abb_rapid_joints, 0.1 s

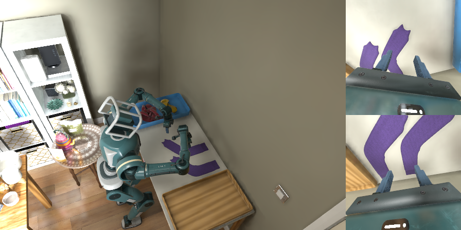R joints 95 20 -92 90 -100 83 -113, 522 -39 951, 26 2 -97, -7 100 0, 58. L joints 89 45 -86 111 -92 89 -150, 439 155 942, 7 -5 -100, 58 81 0, 59. Torso joints 357. Base. Camera -39 -993 2451, 28 62 -73, 93 -36 4
T_ROB_R: MoveAbsJ [94.5,20.2,-92.5,90.5,-99.7,83.1,-113.0], vmax, fine, tool0;
T_ROB_R: g_MoveTo 58.0;
T_ROB_L: MoveAbsJ [89.3,44.5,-86.1,110.8,-91.9,88.8,-149.5], vmax, fine, tool0;
T_ROB_L: g_MoveTo 58.7;
Set_torso [357.3];
Set_base [0.0,0.0,0.0];

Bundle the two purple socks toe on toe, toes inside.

T_ROB_R: MoveAbsJ [91.3,15.8,-94.6,81.9,-104.9,77.1,-116.7], vmax, fine, tool0;
T_ROB_R: g_MoveTo 55.0;
T_ROB_L: MoveAbsJ [87.9,43.1,-89.2,110.4,-94.6,84.0,-154.5], vmax, fine, tool0;
T_ROB_L: g_MoveTo 55.2;
Set_torso [354.7];
